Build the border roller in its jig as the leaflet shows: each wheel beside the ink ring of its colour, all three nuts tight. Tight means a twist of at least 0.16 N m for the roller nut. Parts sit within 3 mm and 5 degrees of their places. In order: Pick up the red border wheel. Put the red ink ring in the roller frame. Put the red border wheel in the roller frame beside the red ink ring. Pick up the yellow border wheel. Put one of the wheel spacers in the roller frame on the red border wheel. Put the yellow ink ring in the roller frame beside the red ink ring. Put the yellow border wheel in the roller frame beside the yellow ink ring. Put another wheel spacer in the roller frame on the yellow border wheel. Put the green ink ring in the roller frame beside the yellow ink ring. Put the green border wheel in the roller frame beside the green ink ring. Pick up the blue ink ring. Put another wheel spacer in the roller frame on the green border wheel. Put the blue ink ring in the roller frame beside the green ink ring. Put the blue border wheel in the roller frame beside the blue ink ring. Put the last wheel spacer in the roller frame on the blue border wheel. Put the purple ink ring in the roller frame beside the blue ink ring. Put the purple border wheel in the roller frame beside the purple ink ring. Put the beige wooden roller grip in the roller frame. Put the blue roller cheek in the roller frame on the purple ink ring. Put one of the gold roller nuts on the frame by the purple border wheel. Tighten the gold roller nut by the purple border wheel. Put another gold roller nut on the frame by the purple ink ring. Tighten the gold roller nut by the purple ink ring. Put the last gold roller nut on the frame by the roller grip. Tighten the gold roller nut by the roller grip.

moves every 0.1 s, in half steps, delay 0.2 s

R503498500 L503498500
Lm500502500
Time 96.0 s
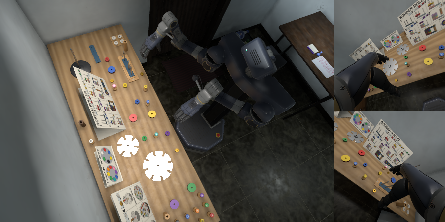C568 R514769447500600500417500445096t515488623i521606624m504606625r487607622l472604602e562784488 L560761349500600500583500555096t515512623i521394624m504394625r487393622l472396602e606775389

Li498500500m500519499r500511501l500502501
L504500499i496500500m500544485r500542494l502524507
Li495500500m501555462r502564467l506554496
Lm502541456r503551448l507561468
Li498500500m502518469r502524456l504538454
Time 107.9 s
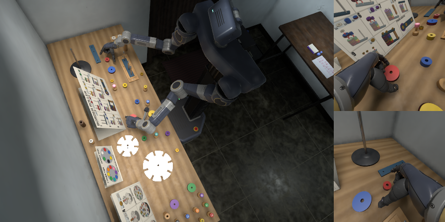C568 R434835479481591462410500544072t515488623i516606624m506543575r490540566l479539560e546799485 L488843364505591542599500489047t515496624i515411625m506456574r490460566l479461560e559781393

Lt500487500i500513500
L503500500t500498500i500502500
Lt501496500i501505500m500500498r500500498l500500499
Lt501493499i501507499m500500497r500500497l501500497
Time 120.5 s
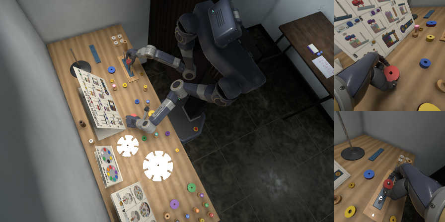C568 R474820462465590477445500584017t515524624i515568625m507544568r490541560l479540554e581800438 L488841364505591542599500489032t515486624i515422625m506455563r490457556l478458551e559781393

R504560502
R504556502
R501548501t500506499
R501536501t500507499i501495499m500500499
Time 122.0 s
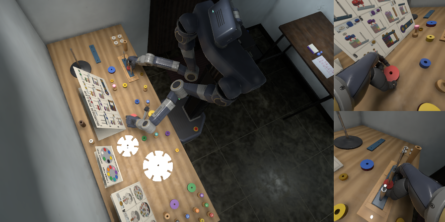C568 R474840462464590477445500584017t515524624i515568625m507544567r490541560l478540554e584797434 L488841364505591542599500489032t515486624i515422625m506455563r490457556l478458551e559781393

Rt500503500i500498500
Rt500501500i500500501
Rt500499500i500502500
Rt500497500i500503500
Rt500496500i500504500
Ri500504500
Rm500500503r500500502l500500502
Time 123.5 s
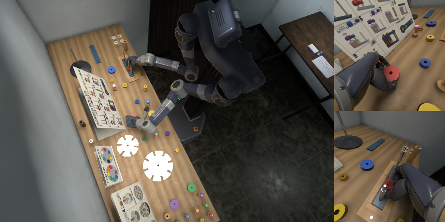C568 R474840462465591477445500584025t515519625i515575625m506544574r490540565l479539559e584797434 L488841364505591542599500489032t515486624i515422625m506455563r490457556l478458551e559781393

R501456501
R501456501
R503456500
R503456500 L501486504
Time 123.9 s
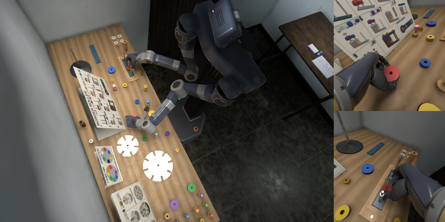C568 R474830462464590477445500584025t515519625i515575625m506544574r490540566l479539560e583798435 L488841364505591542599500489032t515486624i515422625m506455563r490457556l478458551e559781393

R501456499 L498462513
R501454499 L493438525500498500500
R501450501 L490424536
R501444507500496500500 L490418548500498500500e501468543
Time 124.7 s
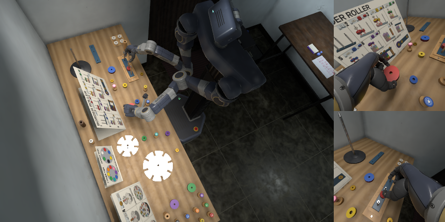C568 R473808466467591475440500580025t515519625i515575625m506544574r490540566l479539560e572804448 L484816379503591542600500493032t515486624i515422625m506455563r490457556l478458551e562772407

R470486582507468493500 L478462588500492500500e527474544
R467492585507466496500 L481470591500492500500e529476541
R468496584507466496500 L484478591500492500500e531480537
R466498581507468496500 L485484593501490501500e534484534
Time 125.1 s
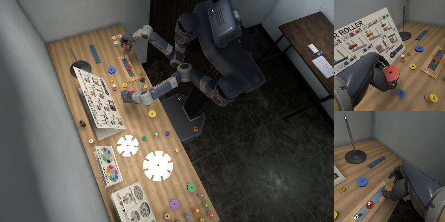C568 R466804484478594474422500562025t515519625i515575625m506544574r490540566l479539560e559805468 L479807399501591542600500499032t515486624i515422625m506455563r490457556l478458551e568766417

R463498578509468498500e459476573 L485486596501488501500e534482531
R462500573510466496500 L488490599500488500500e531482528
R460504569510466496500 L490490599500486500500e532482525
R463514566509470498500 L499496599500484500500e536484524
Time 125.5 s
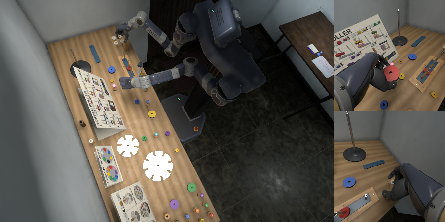C568 R458804502489596475408500540025t515519625i515575625m506544574r490540566l479539560e549799486 L475805421497591542600500507032t515486624i515422625m506455563r490457556l478458551e575762424

R466528561508472500500 L510502597499480501500e541486524
R470550550508476500500 L522508589500476503500
R473574539506482500500 L532512579501476501500
R476590527506488500500 L533518557500480500500
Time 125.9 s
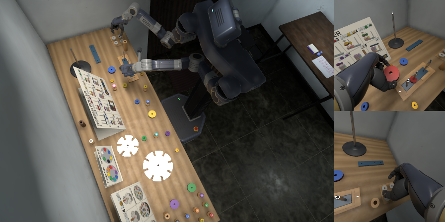C568 R451809514495598479402500520025t515519625i515575625m506544574r490540566l479539560e545794495 L475805440492591541598500520032t515486624i515422625m506455563r490457556l478458551e581759429

R482596516504492502500 L520522528500488500500
R491586508503496500500 L508518509
R494566503
R499540501 L504500499
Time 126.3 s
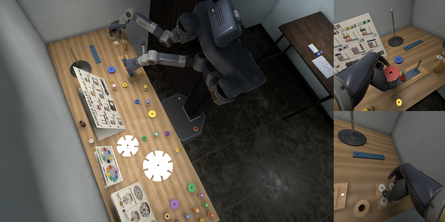C568 R446829521498598481401500511025t515519625i515575625m506544574r490540566l479539560e542792497 L480809450487591540595500531032t515486624i515422625m506455563r490457556l478458551e590761431

R503516500
L504498499
hold
hold
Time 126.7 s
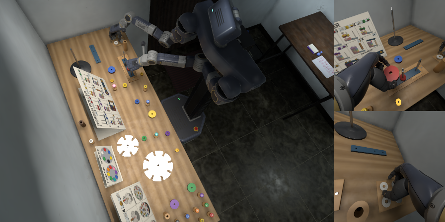C568 R445836521498598482401500511025t515519625i515575625m506544574r490540566l479539560e541793495 L480810451487591540595500531032t515486624i515422625m506455563r490457556l478458551e590761431

Lt502491499
hold
hold
R503496497
hold
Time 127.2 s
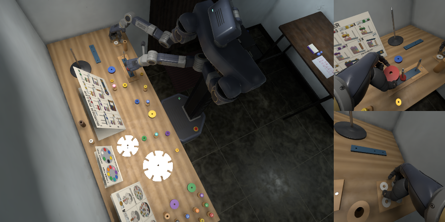C568 R445836521498598482401500511025t515519625i515575625m506544574r490540566l479539560e541793495 L480810450487591540595500531032t516486624i515422625m506455563r490457556l478458551e590761431

hold
Lt499491499
hold
hold
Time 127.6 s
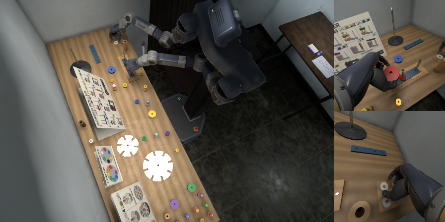C568 R445836521498598482401500511025t515519625i515575625m506544574r490540566l479539560e541793495 L480810450487591540595500531032t516486624i514422625m506455563r490457556l478458551e590761431

L501500499
L501504499
L501508499
L501508499501498501500
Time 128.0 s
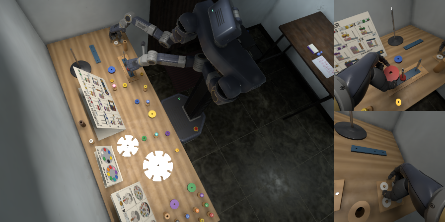C568 R445836521498598482401500511025t515519625i515575625m506544574r490540566l479539560e541793495 L480810451487591540595500531032t515486624i514422625m506455563r490457556l478458551e590761430

L501508499
L503508500500500500500
L503508497
L503508497
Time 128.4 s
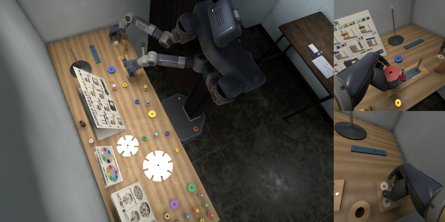C568 R445836521498598482401500511025t515519625i515575625m506544574r490540566l479539560e541793495 L479812451486591540595500532032t515486624i514422625m506455563r490457556l478458551e590762430

L503510497
L503508497
L501508499
L503508500e496498501
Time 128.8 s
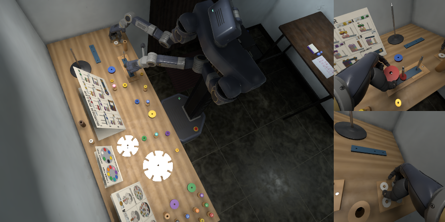C568 R445836521498598482401500511025t515519625i515575625m506544574r490540566l479539560e541793495 L479815450487591540595500532032t515486624i514422625m506455563r490457556l478458551e590763429

L503508500e497498500
L501498499e499502499
L503498500
L503498500
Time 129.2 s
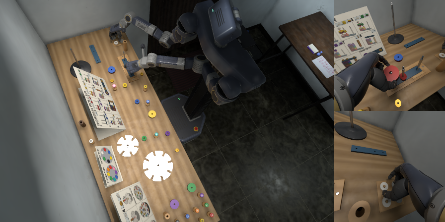C568 R445836521498598482401500511025t515519625i515575625m506544574r490540566l479539560e541793495 L479816450486591540595500532032t515486624i514422625m506455563r490457556l478458551e589764429

hold
hold
hold
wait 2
L503500497
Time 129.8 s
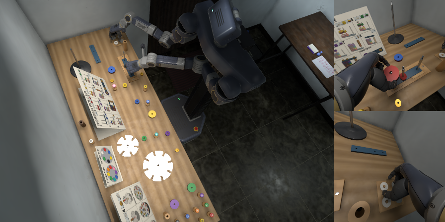C568 R445836521498598482401500511025t515519625i515575625m506544574r490540566l479539560e541793495 L479816450487591540595500532032t515486624i514422625m506455563r490457556l478458551e589764429

L503502497
L504502499
L506502500
hold
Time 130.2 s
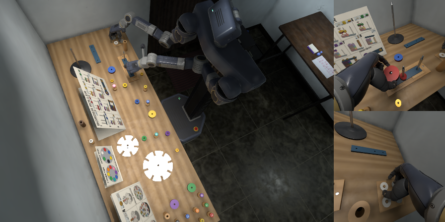C568 R445836521498598482401500511025t515519625i515575625m506544574r490540566l479539560e541793495 L479816450486591540595500532032t515486624i515422625m506455563r490457556l478458551e590764429

L504500502
L501498501
L500498500
hold
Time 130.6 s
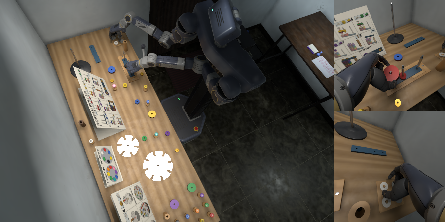C568 R445836521498598482401500511025t515519625i515575625m506544574r490540566l479539560e541793495 L479816451487591540595500532032t515486624i515422625m506455563r490457556l478458551e590764429

L500500497
hold
L502500496
hold
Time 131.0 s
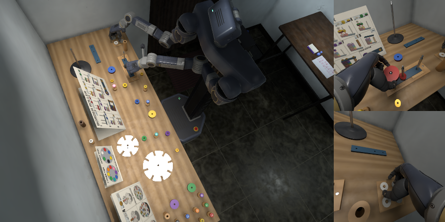C568 R445836521498598482401500511025t515519625i515575625m506544574r490540566l479539560e541793495 L479817451487591540595500532032t515486624i515422625m506455563r490457556l478458551e589764429

L504502496
hold
L504500499
L503500500
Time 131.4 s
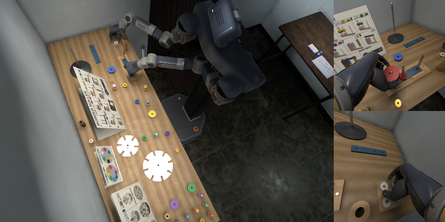C568 R445836521498598482401500511025t515519625i515575625m506544574r490540566l479539560e541793495 L479817450487591540595500532032t515486624i515422625m506455563r490457556l478458551e589765429

hold
hold
L503520500
L503542500
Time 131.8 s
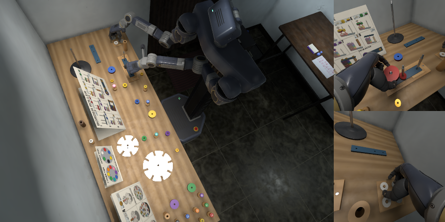C568 R445836521498598482401500511025t515519625i515575625m506544574r490540566l479539560e541793495 L479817451487591540595500532032t515486624i515422625m506455563r490457556l478458551e589765429

L501552499
L501554499
L501554499
L503552500e486514485
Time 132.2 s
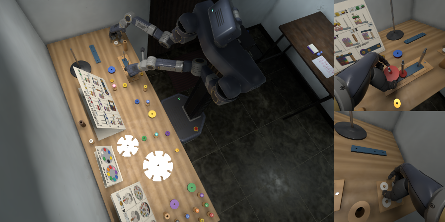C568 R445836521498598482401500511025t515519625i515575625m506544574r490540566l479539560e541793495 L479827451487591540595500532032t515486624i515422625m506455563r490457556l478458551e588768427

L501544499e486510488
L501534499e489510488
L503518497
hold
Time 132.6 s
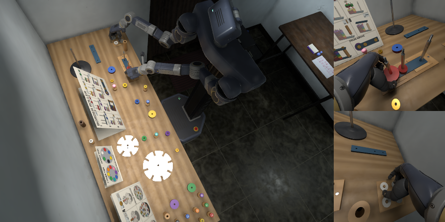C568 R445836521498598482401500511025t515519625i515575625m506544574r490540566l479539560e541793495 L479839451487591540595500532032t515486624i514422625m506455563r490457556l478458551e585772423

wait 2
L503498500t500496500i501505500
Lt500501500i500501500
Lt500502500i500499500
Lt500502500i500497500
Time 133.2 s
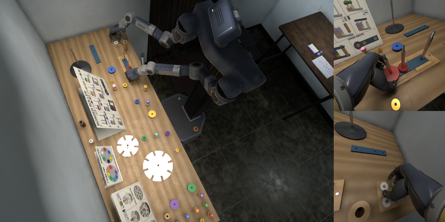C568 R445836521498598482401500511025t515519625i515575625m506544574r490540566l479539560e541793495 L479840451487591540595500532032t515486624i515422625m506455563r490457556l478458551e585773422

Lt500503500i500496500
Lt500505500i500494500m500501503r500501502l500501501
Li500495500m500501506r500504504l501502505
Lr500501505l500501503
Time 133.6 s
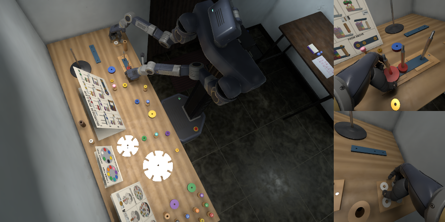C568 R445836521498598482401500511025t515519625i515575625m506544574r490540566l479539560e541793495 L479840451487591540595500532038t514490624i515418625m506455563r490457556l478458551e585773422

Lt501501500m500500506r500501503l501502506
Lm500500506r500499504
hold
Lr500500503l500500502
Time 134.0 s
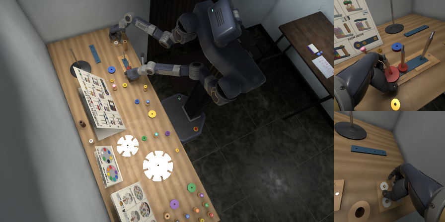C568 R445836521498598482401500511025t515519625i515575625m506544574r490540566l479539560e541793495 L479840451487591540595500532043t515493624i515414625m506456569r490459561l478460555e585773422

L503486497m500500501r500500502
L504464496
L506444497r500501501
L504430499r500501501
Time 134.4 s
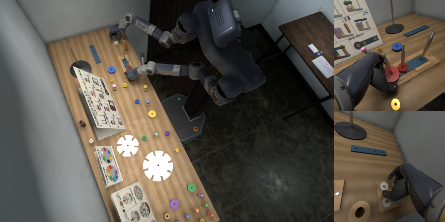C568 R445836521498598482401500511025t515519625i515575625m506544574r490540566l479539560e541793495 L479838451487591540595500532043t515493624i515414625m506457574r490459564l478461559e587772423

L503422497e508468523
L503416497r500500501e506462524
L502422496e503466519
L500440492500502500500
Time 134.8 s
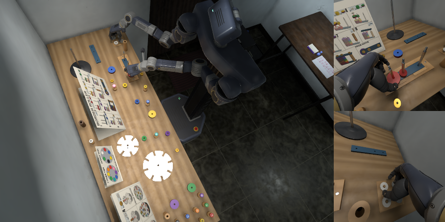C568 R445836521498598482401500511025t515519625i515575625m506544574r490540566l479539560e541793495 L479824450486591540595500532043t515493624i515414625m506457574r490460565l478461559e589768427

L504468472500504500500
L511498444
L519518420501502499500
L525524406501502499500e508528488
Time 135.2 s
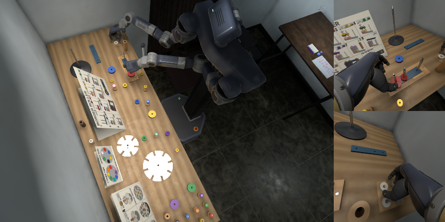C568 R445836521498598482401500511025t515519625i515575625m506544574r490540566l479539560e541793495 L479811448487591540595500531043t515493624i515414625m506457574r490460566l478461559e590763430

L532526402499504499500e512532483
L542524404e518542478
L549520406500502500500e524544475
L553516407e524542473
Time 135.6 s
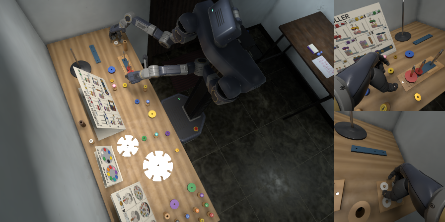C568 R445836521498598482401500511025t515519625i515575625m506544574r490540566l479539560e541793495 L484816428489591541596499529043t515493624i515414625m506457574r490460566l478461559e593769427

L556514410500502500500e524542470
L560512412500504500500e524542467
L562510413e524538467
L564510413500502500500e515516484
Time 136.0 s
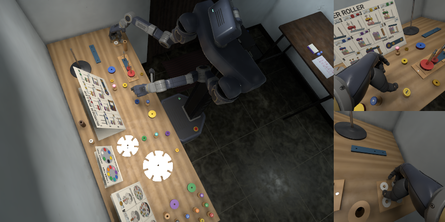C568 R445836521498598482401500511025t515519625i515575625m506544574r490540566l479539560e541793495 L496820407489591541596499527043t515493624i515414625m506457574r490460566l478461559e599779421

L566514415e503498500
L563520418500502500500e487492507
L557528426500504500500e471486510
L549538435e457480512
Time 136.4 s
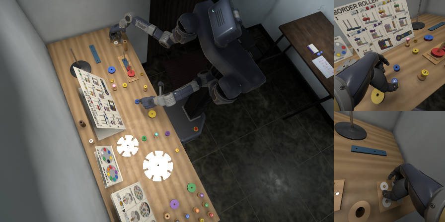C568 R445836521498598482401500511025t515519625i515575625m506544574r490540566l479539560e541793495 L511824386489591541597500526043t515493624i515414625m506457574r490460566l478461559e602783417

L537546455e456482511
L519548477e463486507
L507536493e476490503
L503516497e490494501
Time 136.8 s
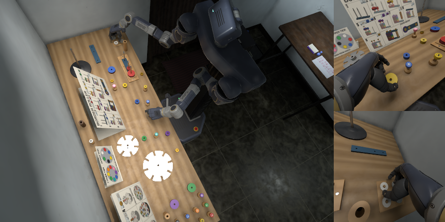C568 R445836521498598482401500511025t515519625i515575625m506544574r490540566l479539560e541793495 L520831374489590541597500524043t515493624i515414625m506457574r490460566l478461559e595780419

Le497498500
R504498499
L503500500
hold
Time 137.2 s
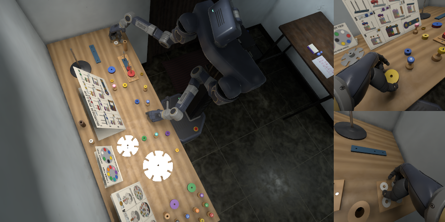C568 R445836521498598482401500511025t515519625i515575625m506544574r490540566l479539560e541793495 L521836373490591541597500524043t515493624i515414625m506457574r490460566l478461559e592779419

hold
L503516497500502500500t500503500i501497500e486496499
L503532494e473492498
L503534494500502500500i500497500e483498496
L503528497e496504496
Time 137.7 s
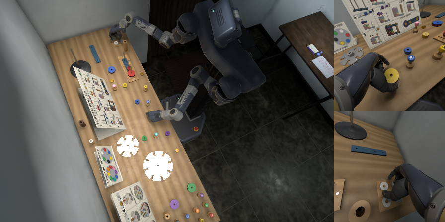C568 R445836521498598482401500511025t515519625i515575625m506544574r490540566l479539560e541793495 L521839373490591541597500523045t515494624i515413625m506457574r490460566l478461559e591779419

L504518499
hold
hold
hold
